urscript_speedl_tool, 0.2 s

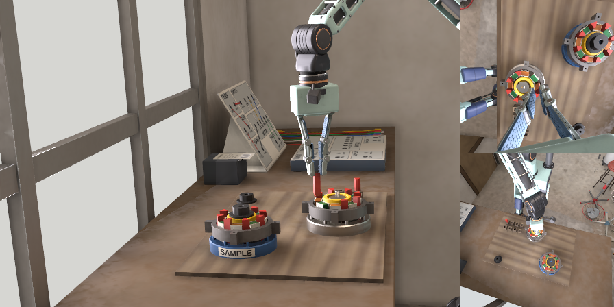R 173 341 1460, 0 100 0, -99 0 -14, 13. Base. Camera 495, -1 20 98, 100 6 0

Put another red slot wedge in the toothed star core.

speedl(in_tool([0.000, 0.000, 0.000, 0.01, -0.01, -0.01]), a=5)
rq_move(255)
set_base([0.000, 0.000, 0.00])
